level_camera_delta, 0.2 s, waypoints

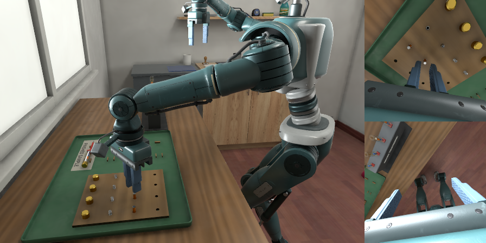R 71 111 1210, 0 100 0, 55 0 84, 110. L -122 389 548, 0 100 0, -67 0 75, 20. Base. Camera 442, 0 38 93, 100 0 0

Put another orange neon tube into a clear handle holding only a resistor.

L500512500
